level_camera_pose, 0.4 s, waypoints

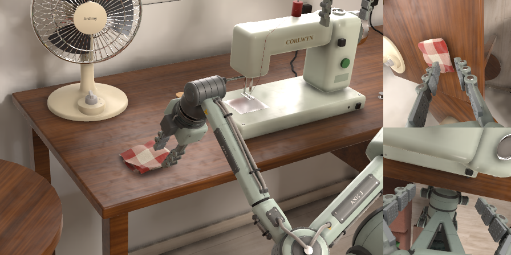R 401 502 1497, 0 100 0, 86 0 52, 116. L -19 709 1183, -29 84 46, 44 55 -71, 32. Camera 1533, 3 48 88, 100 -5 0
R600626624500600500586500552116 L495677546471584546544555429032

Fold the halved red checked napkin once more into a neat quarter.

L495675545473587542546550427032
